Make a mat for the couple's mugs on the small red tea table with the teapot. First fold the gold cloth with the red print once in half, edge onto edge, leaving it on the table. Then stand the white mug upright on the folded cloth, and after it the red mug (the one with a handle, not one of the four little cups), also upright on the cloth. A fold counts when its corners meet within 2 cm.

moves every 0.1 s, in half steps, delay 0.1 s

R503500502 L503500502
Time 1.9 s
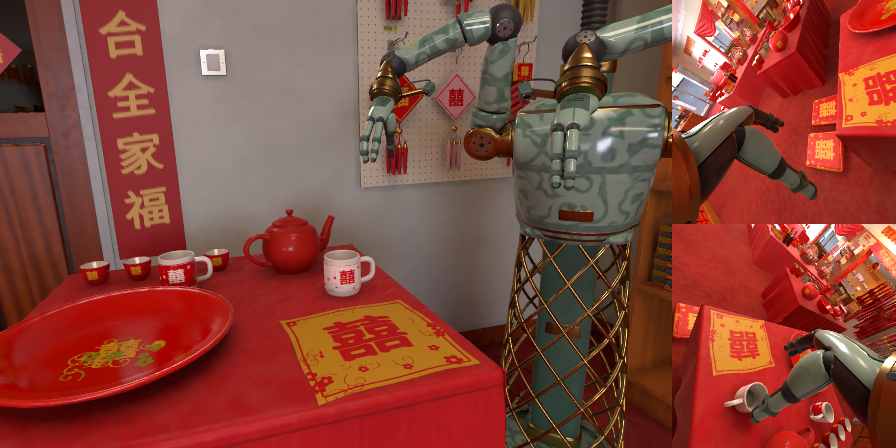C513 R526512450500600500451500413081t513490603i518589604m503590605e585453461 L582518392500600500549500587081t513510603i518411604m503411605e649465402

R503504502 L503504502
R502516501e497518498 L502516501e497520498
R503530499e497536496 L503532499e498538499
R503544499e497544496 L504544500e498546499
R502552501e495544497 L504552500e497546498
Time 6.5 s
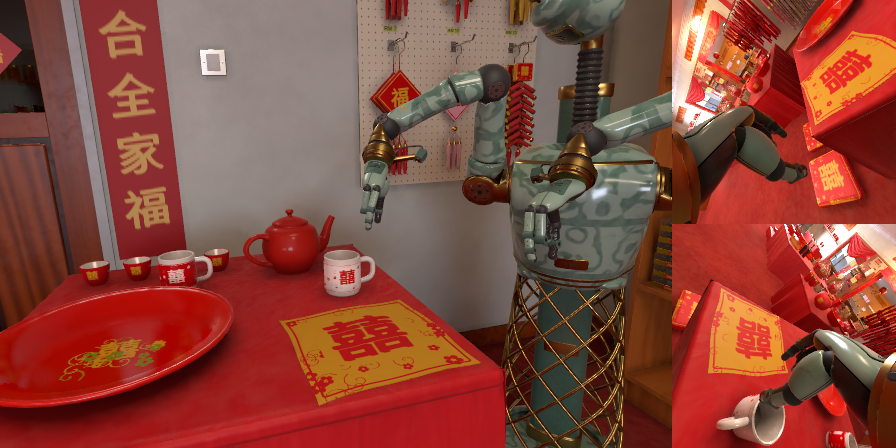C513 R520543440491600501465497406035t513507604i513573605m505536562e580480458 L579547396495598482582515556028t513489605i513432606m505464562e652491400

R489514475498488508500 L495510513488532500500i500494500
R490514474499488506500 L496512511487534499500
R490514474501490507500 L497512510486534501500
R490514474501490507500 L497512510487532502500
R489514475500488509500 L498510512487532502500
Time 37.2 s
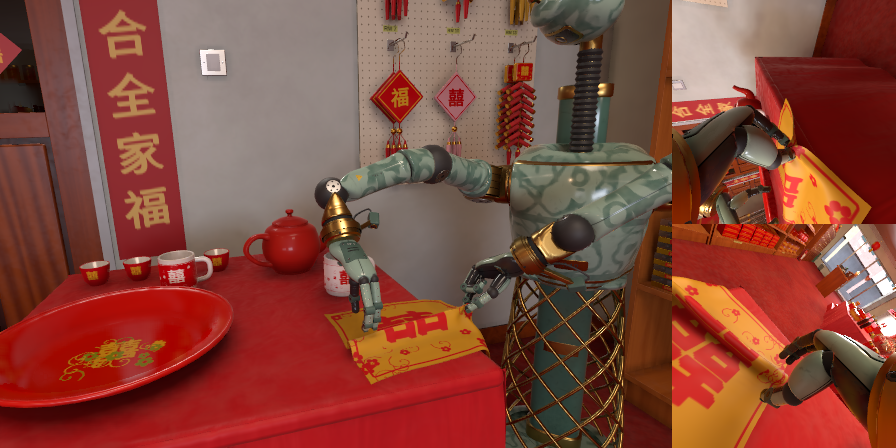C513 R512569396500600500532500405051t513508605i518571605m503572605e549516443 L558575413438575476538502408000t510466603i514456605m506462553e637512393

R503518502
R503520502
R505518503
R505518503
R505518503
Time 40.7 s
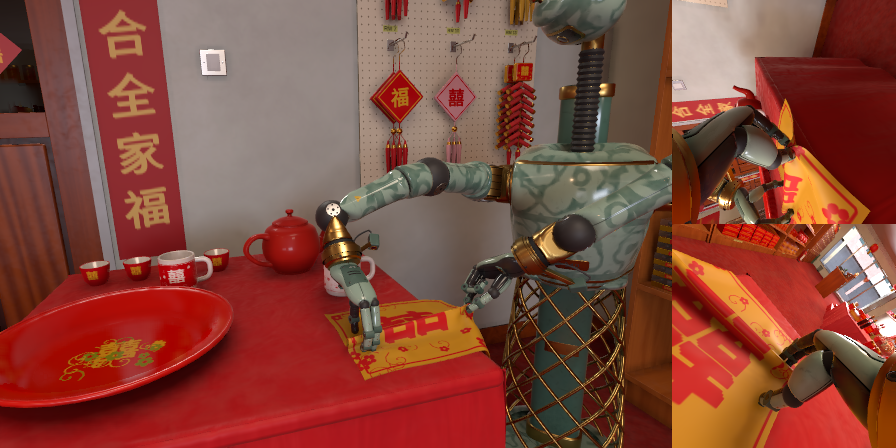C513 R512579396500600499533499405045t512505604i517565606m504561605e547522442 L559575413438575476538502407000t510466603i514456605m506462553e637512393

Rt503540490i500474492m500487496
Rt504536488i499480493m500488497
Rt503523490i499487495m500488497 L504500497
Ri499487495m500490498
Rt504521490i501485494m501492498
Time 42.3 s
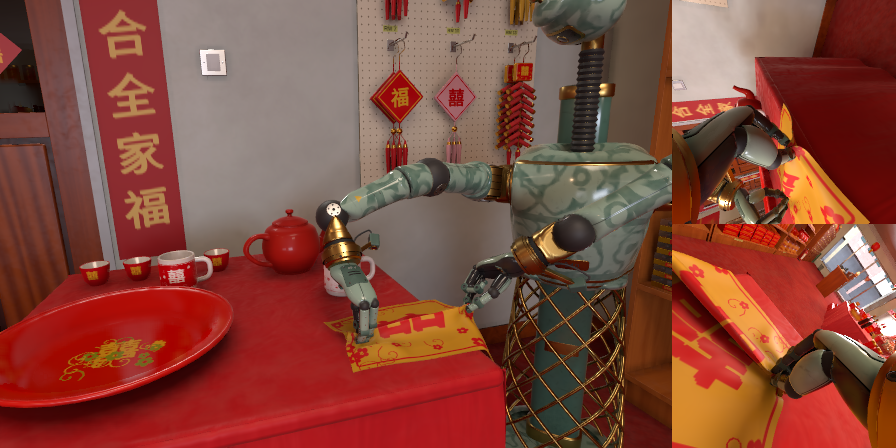C513 R512579396500600499532499405000t512529603i517539604m504538604e547522442 L558575413438575476538502408000t510466603i514456605m506462553e637512393

Ri497479488
Rt506534482
Ri497479487m501488493
Rt506536481i497479486
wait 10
R501494503497502501500 L500480496497500501500
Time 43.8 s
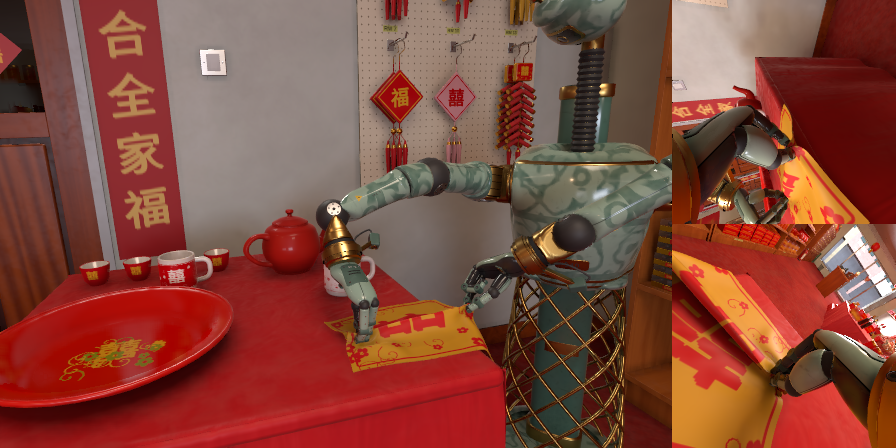C513 R512578396500600499533499405000t512529604i517538604m504538605e547522442 L559575413438575476538502407000t510466603i514456605m506462553e637512393

R498476499493504505500 L498460492
R498456495489506508500 L499446490495502502500
R501442494489506508500 L501440487494502503500
R501440489486508508500 L502438480494502503500
R499446481482510511500 L497442473492502502500
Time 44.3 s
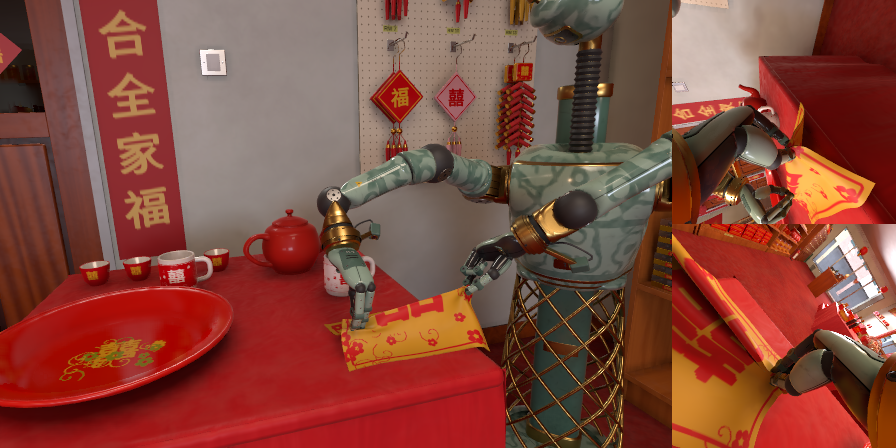C513 R510570394495600493529494404000t512530604i518538604m504538605e551514442 L557564410437574474537499407000t510466603i514456605m506462553e639503396

R491456475482510511500 L492452466492502502500
R488468468482510511500 L489464459491502504500t505484493i503517492
R487480463481510513500 L486478451489504503500t505480491i504520490
R484488459479510513500 L486488447489504503500t505484493i503517492e479518500
R483492456479512513500 L487492445489502503500t505480491i504520490
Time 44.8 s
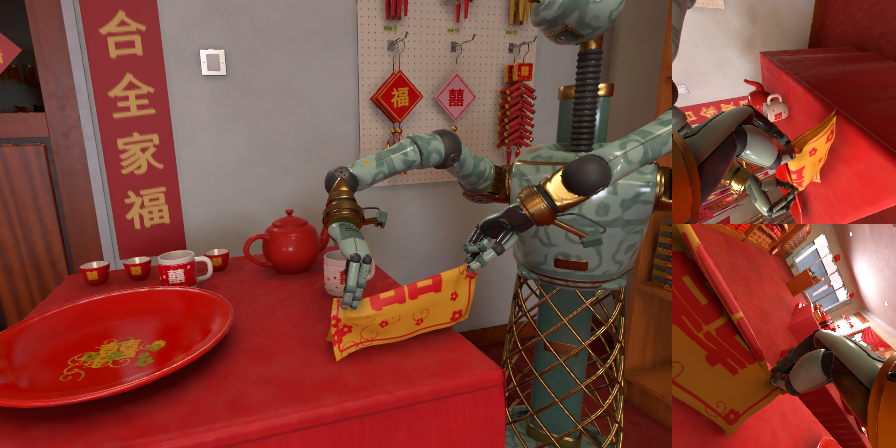C513 R507559386484596477521481404000t512530604i518538604m504538605e553510442 L554552400435570470534492406000t510466603i514456605m506462553e639500399

R483494456479512513500 L486494444489502503500t506477489i505523487
R484494454479512513500 L486494444488502505500t507474486i506526484
R485496457479512513500 L487496445488502505500t507471484i506529482
R487496465481510513500 L490496453492502502500t508468481i507531479
R491496475486506508500 L495496465494502503500
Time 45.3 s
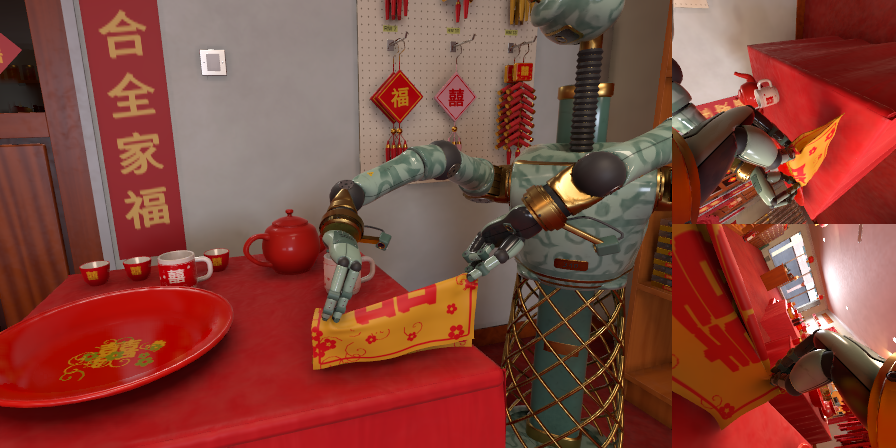C513 R501558373471589464514466407000t511530604i518538604m504538605e553515440 L549551385433565466532484407000t510466603i514456605m506462553e633507398

R498498487493504505500 L500498484496500503500i507532478
hold
hold
hold
Lt508468480
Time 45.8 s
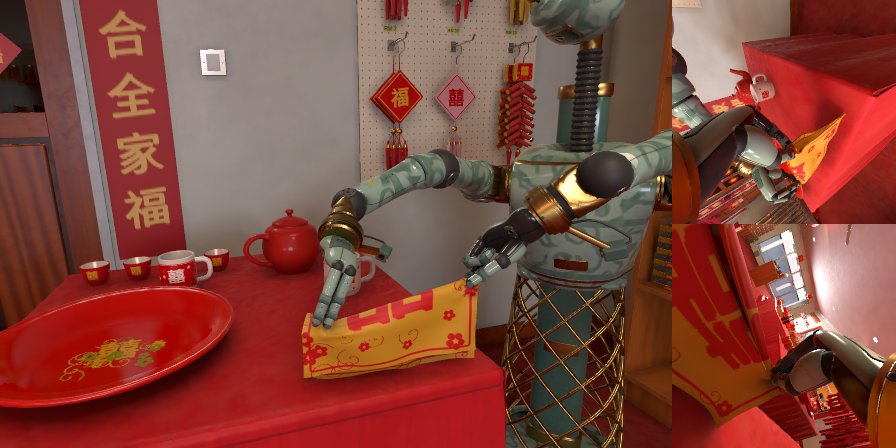C513 R498557368465584458512460409000t511530604i518538604m504538605e552518440 L547550378431563464531481407000t510465603i514456605m506462553e630512399

hold
hold
hold
hold
hold
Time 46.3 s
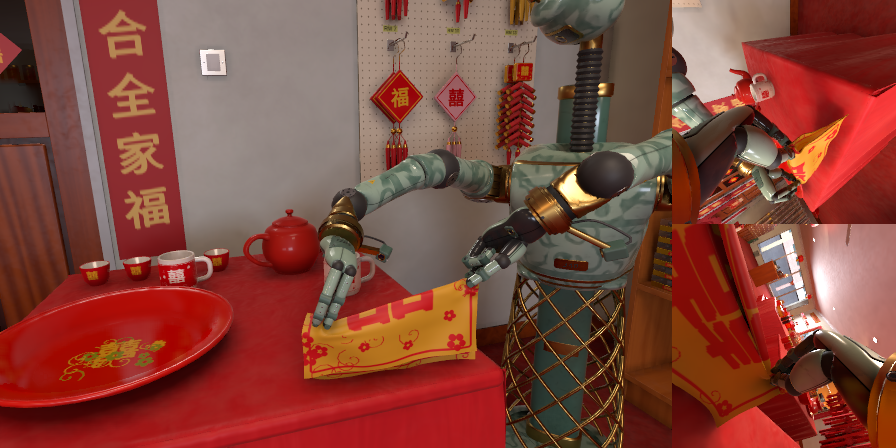C513 R498557368465584458512460409000t511530604i518538604m504538605e552518440 L547550378431563464532481407000t510465603i514456605m506462553e630512399

hold
hold
hold
hold
hold
Le498514495
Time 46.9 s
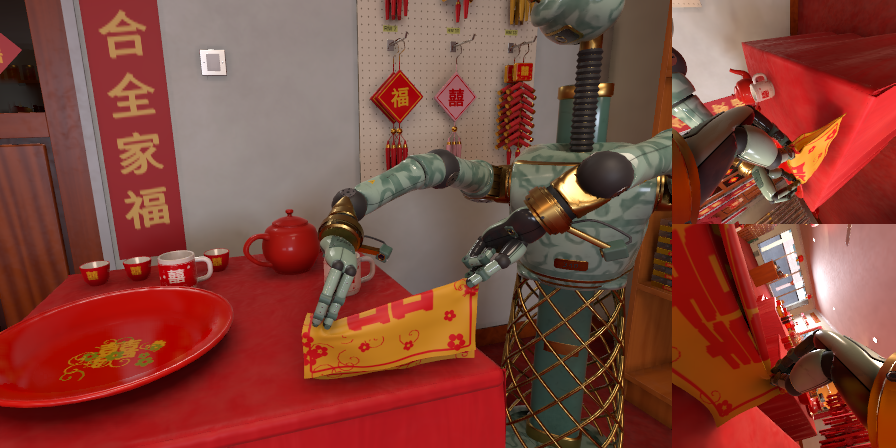C513 R498557368465584458512460409000t511530604i518538604m504538605e552518440 L547550378431563464532481407000t510465603i514456605m506462553e630512399

Le501520489
Le502522488
Le502524488
Le501526489
Le500526491
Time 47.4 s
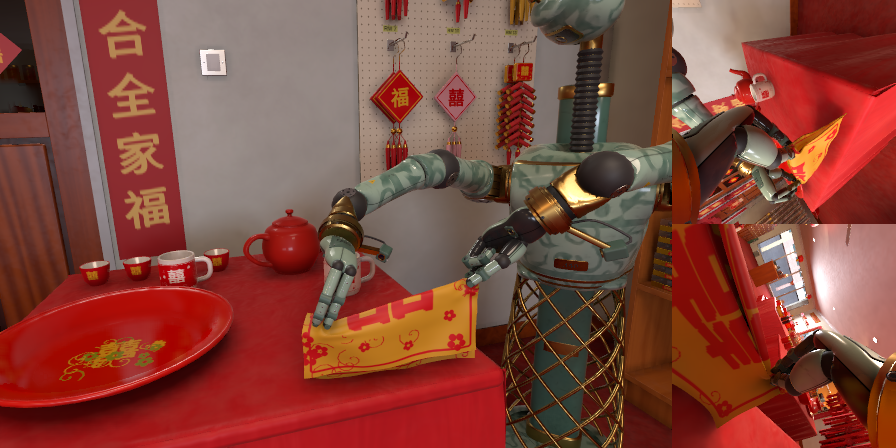C513 R498557368465584458512460409000t511530604i518538604m504538605e552518440 L547550378431563464532481407000t510465603i514456605m506462553e631515396

Le499526493
Le496524495
Lt508468481e495526497
Le492528498
Le491528500
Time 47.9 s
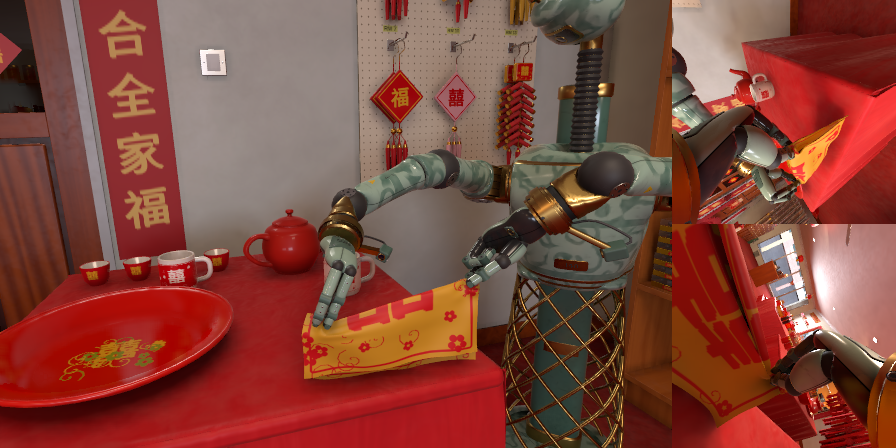C513 R498557368465584458512460409000t511530604i518538604m504538605e552518440 L547550378432564464532481407000t509465603i514456605m506462553e632521393

R504502509500498500500 L506502510500500500500
R503510520500496496500 L501510526500502496500e491516509
R500518532502496492500 L497518542500502491500
R495524541501494489500 L494524552501502487500
R495526545502492488500 L493528558501504487500
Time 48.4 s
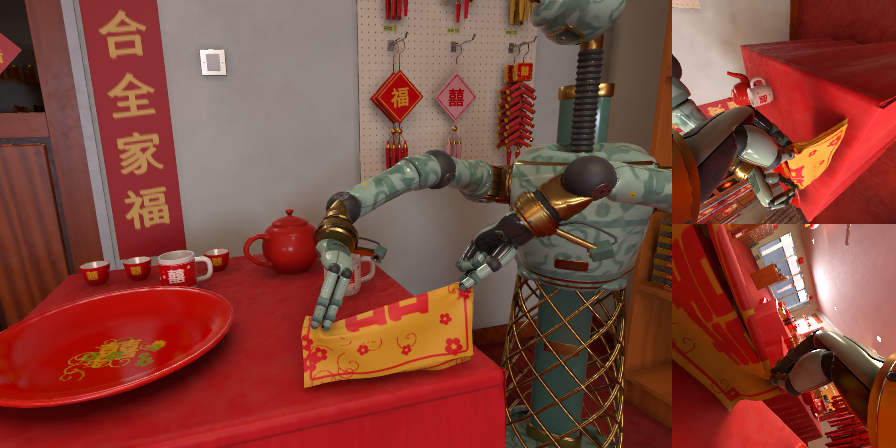C513 R498559371468585458512460409000t511530604i518538604m504538605e550518441 L546553382434566465530480407000t509465603i514457605m506462553e631525394

R495524550504494489500 L494528561500504491500
R496522553504494489500 L494524561500502496500
R496518555504494489500 L495522562498502499500
R495516559503494490500 L494520563498502503500
R494514561503492490500 L494520563497502505500
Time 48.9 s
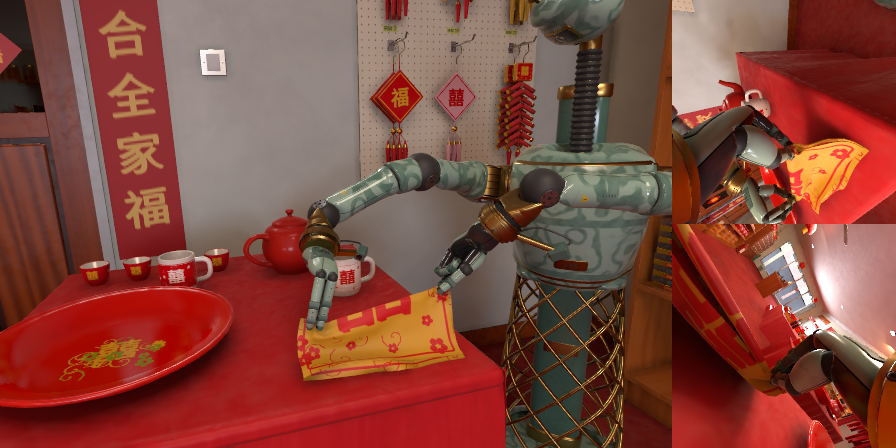C513 R495566385481589458513460409000t511530604i518538604m504538605e545520446 L542561399438571466526477406000t509465603i514457605m506462553e628526397

R495516559503492490500 L495520562497502505500
R493516558503494490500 L494520561499502506500e487512511
R495514554505496491500 L494518556499500506500e486514513
R499514543509498496500 L497518546501500507500
R503514531514500499500 L499520534501502507500
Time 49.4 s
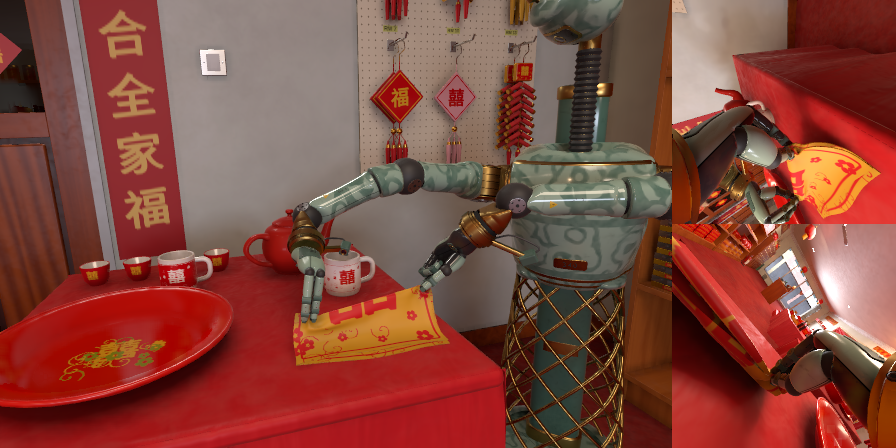C513 R491570399491591460515462409000t511530604i518538604m504538605e539522453 L539566415435567464527477407000t509465603i514457605m506462553e626527398

R503510523516502500500 L501518523503502506500i507531479
R504508518514504499500 L503516520503502506500t507475487i505525485m500500499
R503510515513504501500 L503516520502502505500t506482492i504519491
R503510515515502502500 L501516519502502505500t505485494i502515493
R504510518515502502500 L501516519503502506500i503516493
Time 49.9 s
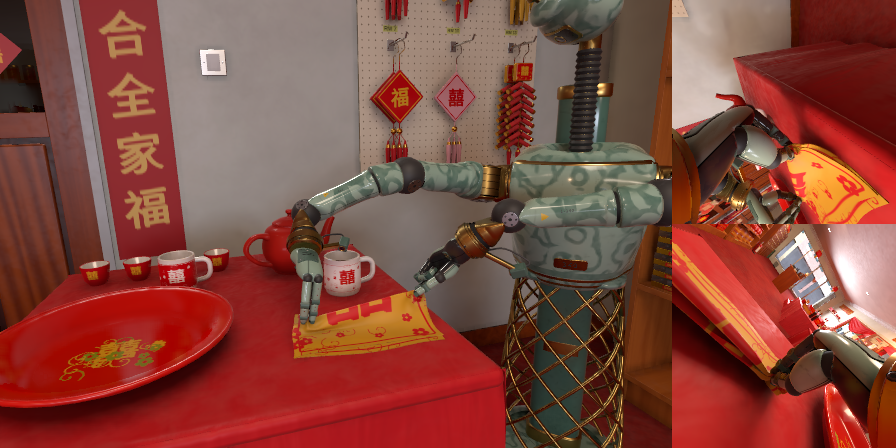C513 R490574405490596474513475404000t511531604i518538604m504538605e539522453 L538571421430564467527480406000t509465603i514456605m506462552e625529399

R505510516513502501500 L502516517503502506500e498524503
R503508515512504500500 L504514518503500506500m500500501e495522504
R504506514512502500500 L503512515502500505500e498520503
L503506511e494512506
hold
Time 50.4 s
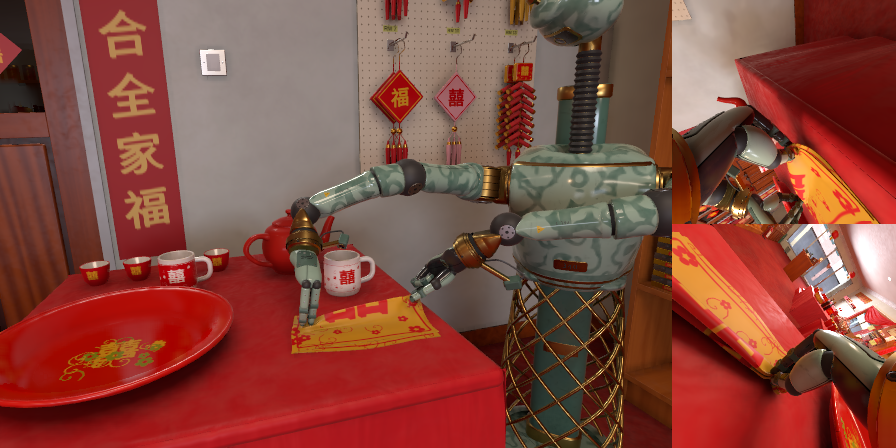C513 R490577409490598486511487401000t511531604i518538604m504538605e540523452 L537576425427561469527484405000t509466603i514457605m506462553e625533399

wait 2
Rt506533482i497479487m501489492 Lt506486494i503514493
Rt504518492i499494496m500502498 Lt505497499i501503498m500501503
Rt502493500i500518502m499518501 Lt504514501i499485501m500501506
Rt501477501i500529502m500531500 Lt504524501i499476500
Rt502472501i500531500m500530500 Lt503525501i499474500
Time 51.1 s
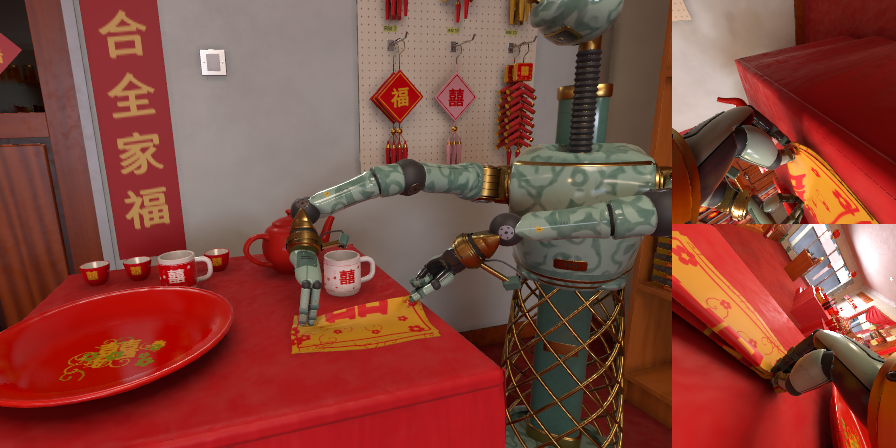C513 R490577409490598486511487401000t511532603i518542605m503543605e540523452 L537575425427561469527484405000t510468604i514454605m506463555e625533399

Rt500480500i500521499m501517499 Lt500515500i499485500m500500502
Rt500492500i500508499m500507500 Lt500506500i500495500m500500504
Rm500501500 Lt500501500
hold
hold
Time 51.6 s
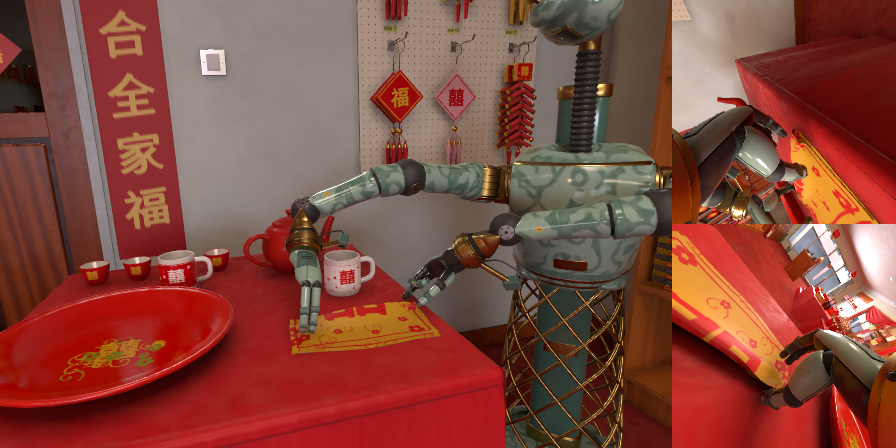C513 R490577409490598486511487401052t513507605i518571605m503571605e540523452 L537575425427561469527484405031t513490605i513431605m506463562e625533399

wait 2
R506484506t500494500i500506500m500507500 L513490505
R508466511t500491500i500510500m500510500 L521478507
R513452514502502501500 L532468504
R517446514504502500500 L545460498
R523444513505502498500i500501500 L560454483
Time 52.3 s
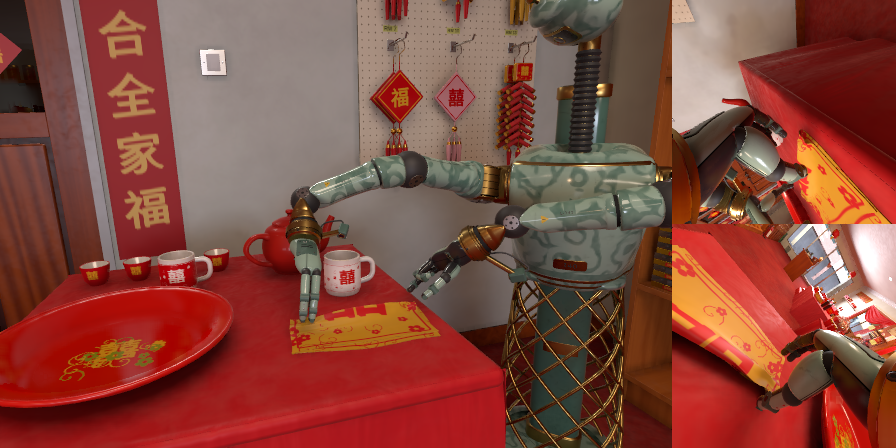C513 R490570410490598486510487401067t513500605i518580605m503579605e541517452 L540571425427561469527484405030t513490605i513431605m506463562e627529397

R526446510508502498500 L568450472e557470459
R528448507510502499500 L572448469e564476460
R528450507511502497500 L572450469e568480465
R529450509509502496500 L572450469
R526452510508502498500e514476503 L567452471
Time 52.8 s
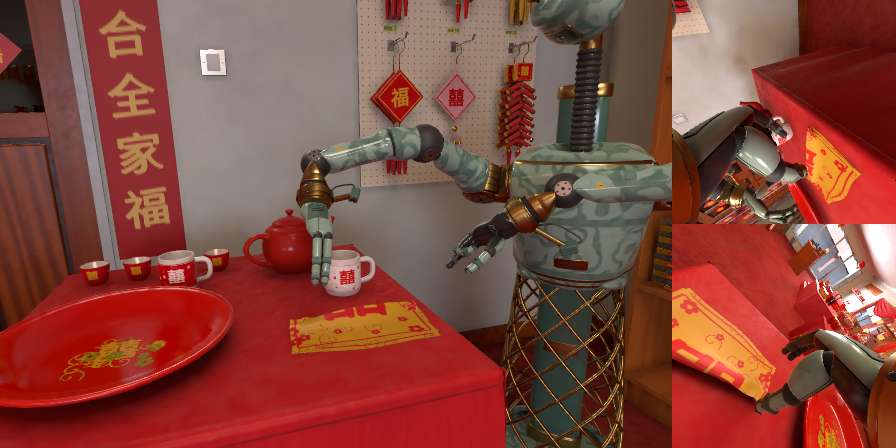C513 R496556412491599494508495400070t513498605i518581605m503581605e548506450 L558557418427560469527484405030t513490605i513431605m506463562e644519386

R521460507505502498500 L554462477
R516472504505500498500 L538474485
R510488503503500499500 L521486491
hold
R503500502
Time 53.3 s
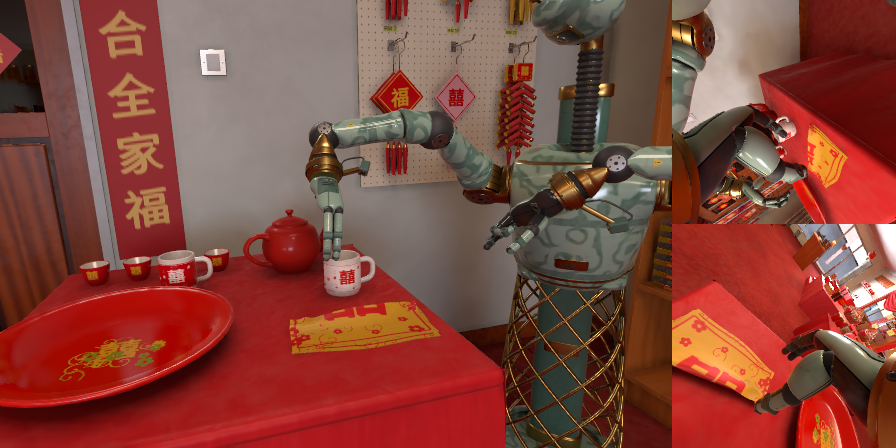C513 R500547414493600499507500400070t513498605i518581605m503581605e551501450 L570548412427560469527484405030t513490605i513431605m506463562e657515383

hold
hold
Rt500496499i500505498m500502499
Rt500487496i500515494m500510497 L503500502
Rt500478491i500523489m500519493
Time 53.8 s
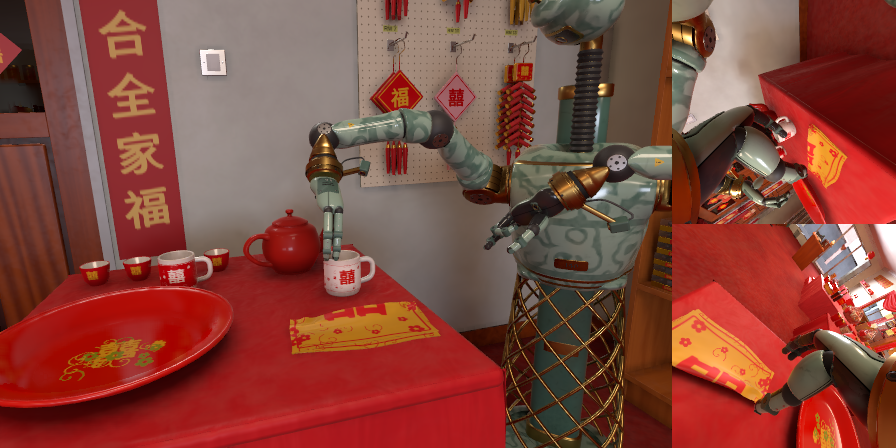C513 R500547414493600499507500400074t512496604i518583605m503582605e552501450 L570548412427561469527484405030t513490605i513431605m506463562e657515383

Rt500476487i500523488m500521491
Rt499483488i500516489m500520489
Rt500491492m500513491
Rt500497496
hold
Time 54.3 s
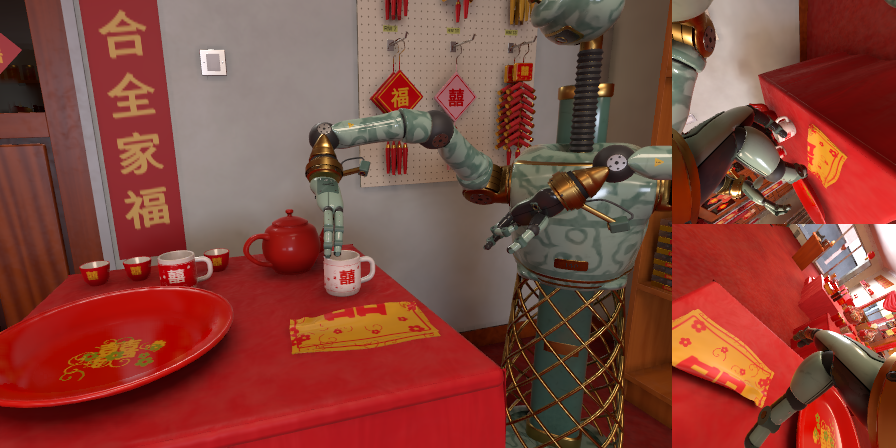C513 R500547414493600499507500400081t512470590i518609590m503609592e552501450 L570548412427561469527484405030t513490605i513431605m506463562e657515383

R504500505t500502502i500496504m500496504 L504500500
R508502518t500509507i500488509m500489509 L512496491
R509506537501502498500t500511509i500489509m500489509 L522490480
R512510560500504496500t500507506i500499500m500500499 L535486467
R513516579500504496500t501510505i500495502m500498500 L542482457
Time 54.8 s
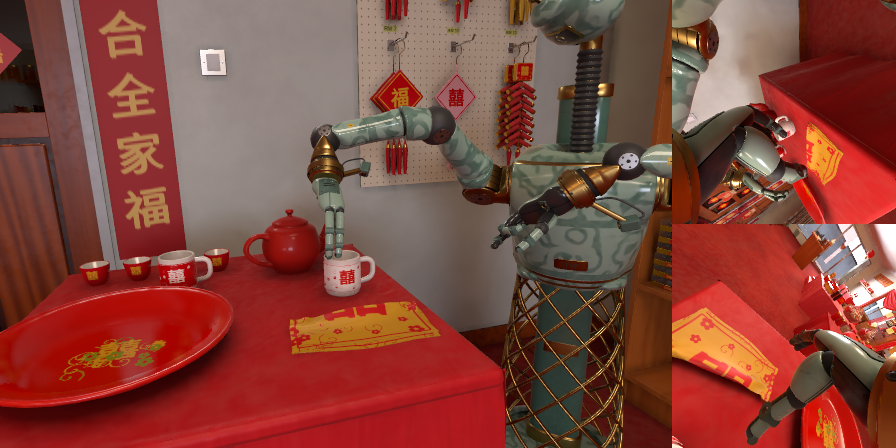C513 R501548420494600499506500400081t512478597i518600598m503601599e553499451 L573547409427561469527484405030t513490605i513431605m506463562e660516382

R516518587502504497500t500498498i500497502m500497502 L546480450
R514518590503504495500t500498498i500498502m500496503 L547478449
R513518587501502494500t500498499i500499502m500497503 L544478449
R514516581501502494500t500502502i500500501m501500500 L543480453
R511512566t500511505i500491504m500495502 L535486462e523516499
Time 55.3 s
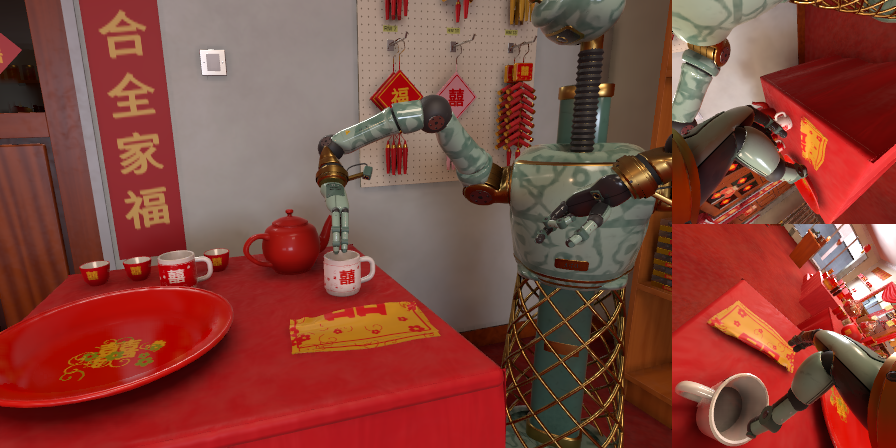C513 R505553443499600499503499400081t513480598i518599599m503599600e552493458 L585541395427560469527484405030t513490605i513431605m506463562e673519381

R507508545503502499500t500500501i500499500m500499500 L524490474
R505504524503502499500t500499499 L512494486
Rt500496498
Rm500501500
R502500501
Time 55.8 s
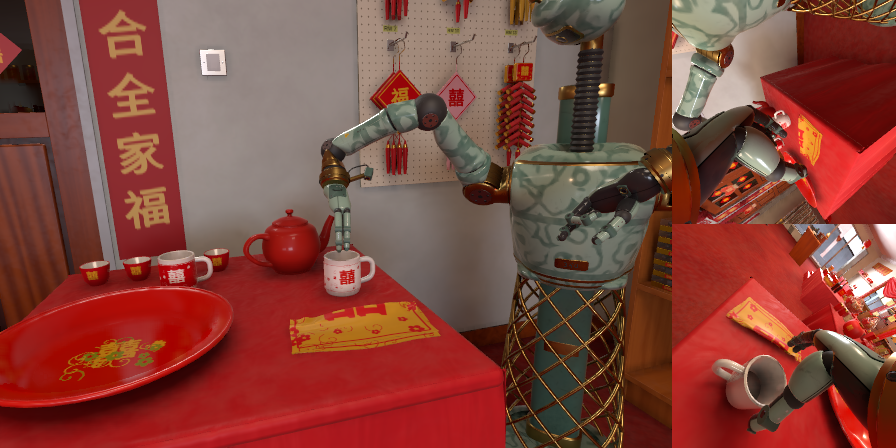C513 R506554451500600500501500400081t513482599i518597599m503598600e551492462 L589539390427561469527484405030t513490605i513431605m506463562e678521381

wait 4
R500500500
hold
hold
R504498500
R504508500
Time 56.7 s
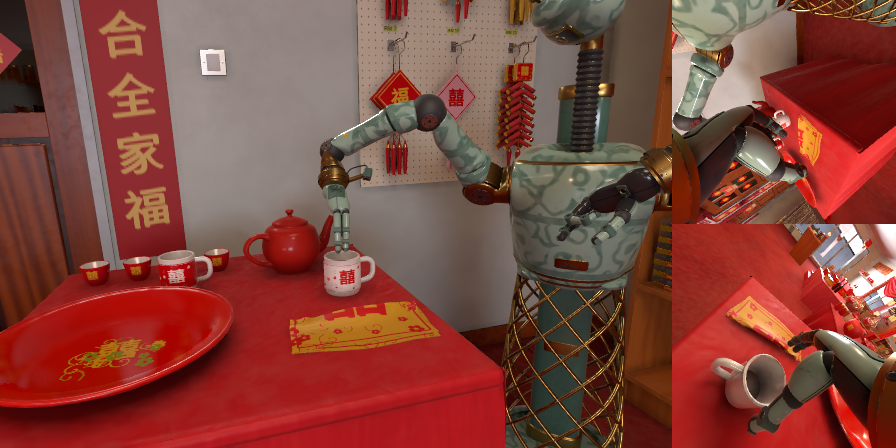C513 R505555451500600500501500400081t513481599i518597599m503598600e551492462 L589539390427561469527484405030t513490605i513431605m506463562e678521381

R503526502
R503540502
R502548501
R502546501
R503540502e484516505
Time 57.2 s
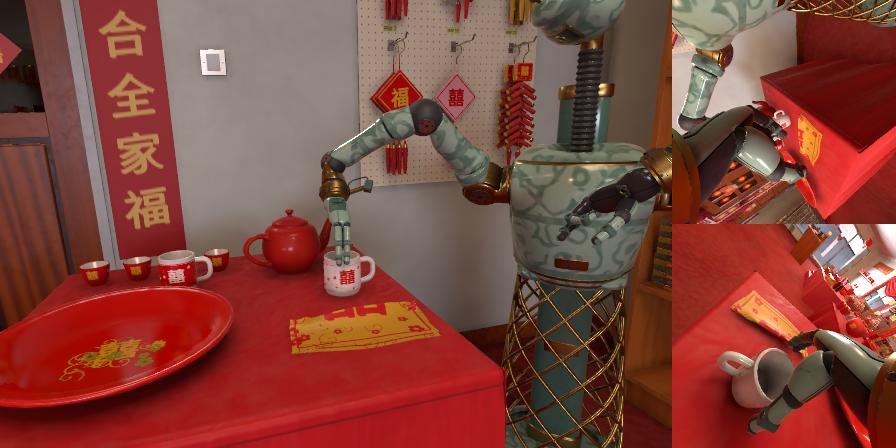C513 R505563451500600500501500400081t513481599i518597599m503598600e548495462 L589539390427561469527484405030t513490605i513431605m506463562e678521381

R503528502
hold
R503502499
hold
hold
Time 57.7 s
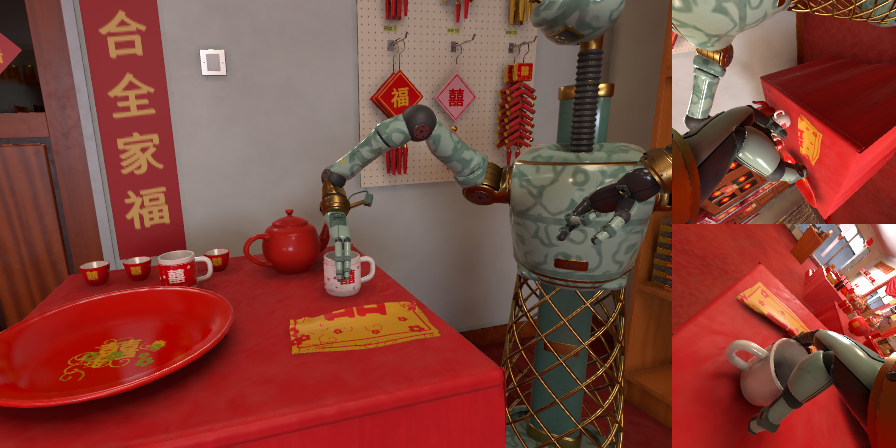C513 R505569451500600500501500400081t513481599i518597599m503598600e546497462 L589539390427561469527484405030t513490605i513431605m506463562e678521381

Rt500505503i500496503m500495503
hold
Rt500505503i500494503m500495503
Rt500506503i500492504m500495503
Rt500507503m500495502
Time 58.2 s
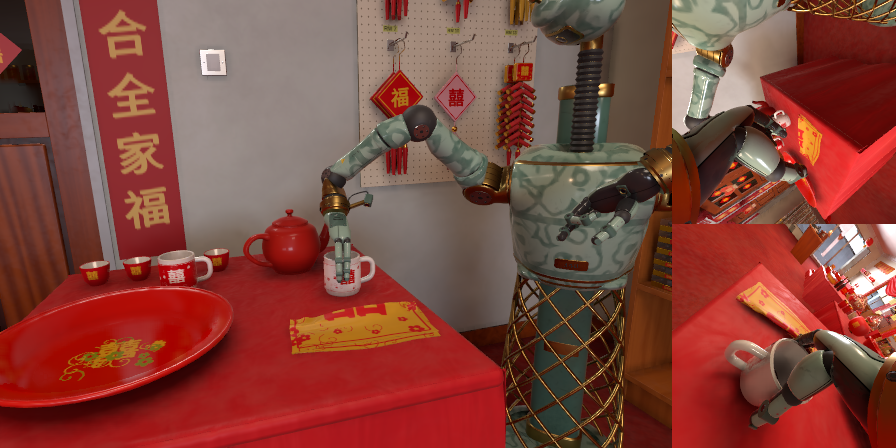C513 R505569451500600500501500400081t512486602i518593602m504593604e546497462 L589539390427561469527484405030t513490605i513431605m506463562e678521381

Rt500502501i500499500m500495501
Ri500500499m500495500
Rm500495500
Rm500495500
Ri500503499m500494500
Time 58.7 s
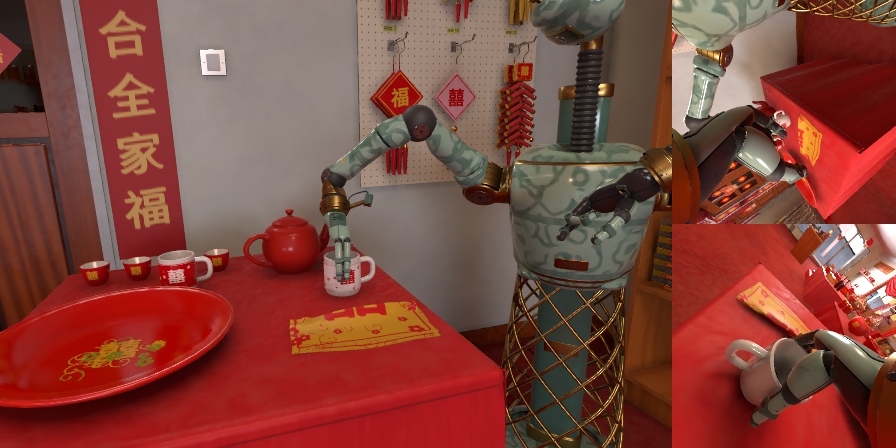C513 R505569451500600500501500400081t512487602i518591602m504585605e546497462 L589539390427561469527484405030t513490605i513431605m506463562e677521381

Rm500495500
Rm500495500
Rt500503501i499500500m500499500
Rt501517504i499491503m500495500
Rt501533504i499481504m500490500
Rt501541501i500475504m500485499
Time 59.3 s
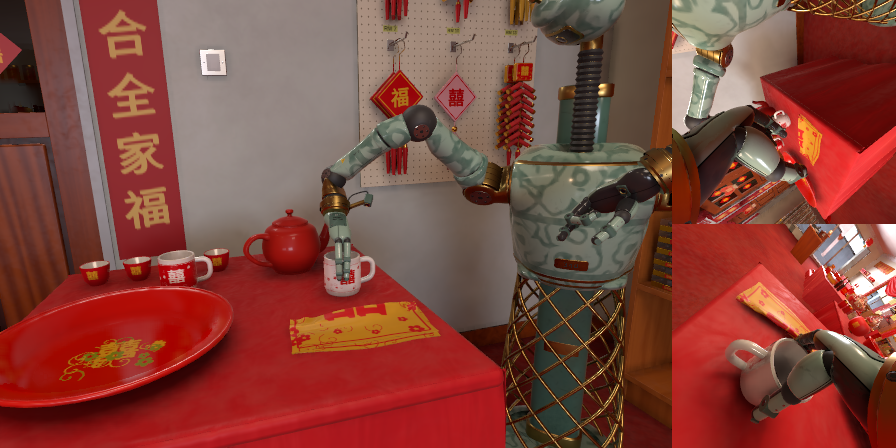C513 R505569451500600500501500400080t513493604i517590603m504581605e546497462 L589539390427561469527484405030t513490605i513431605m506463562e678521381

R502500501m500482499
Rt501535496i499476504m501474496
hold
hold
Rm501478496
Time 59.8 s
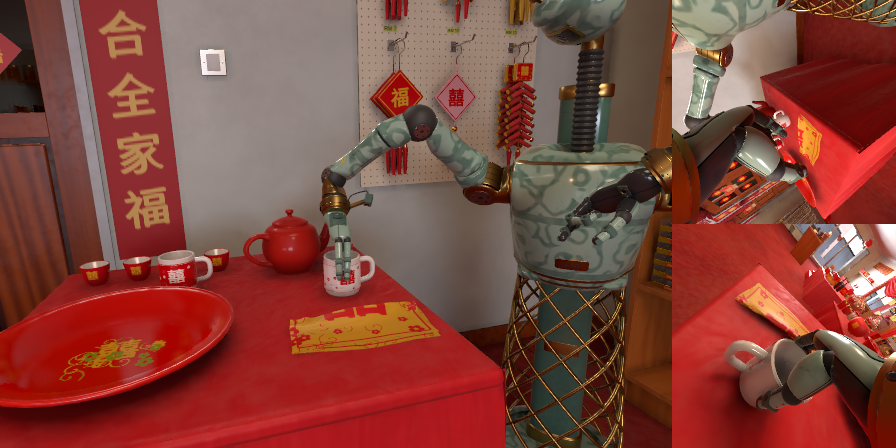C513 R505569450500600500501500400068t513501605i518584605m503578606e546497462 L589539390427561469527484405030t513490605i513431605m506463562e677521381

R503492504 L503500504
R504474500
R512452484500500500500
R521438466
R532444447t501538497i499482502m501481496
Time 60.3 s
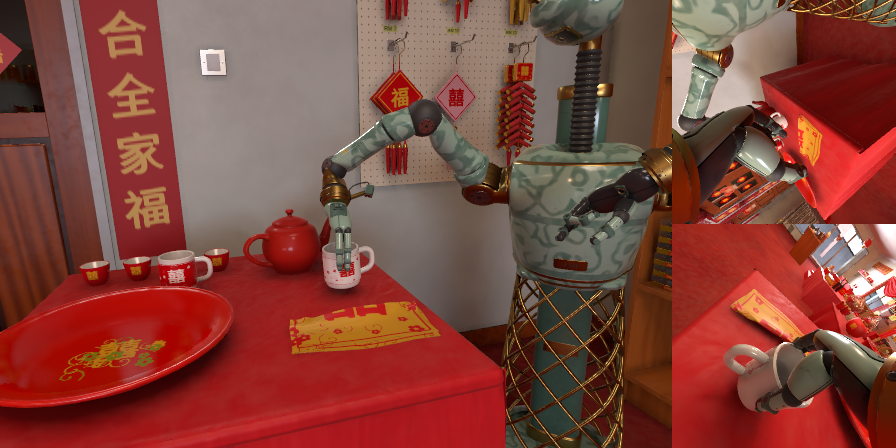C513 R506562448500600500501500400066t513499605i518580606m503576606e549495462 L589539390427561469527484405030t513490605i513431605m506463562e678521381

R541466431 L504500500
R545484420
R545494415
R545496415
R546498418
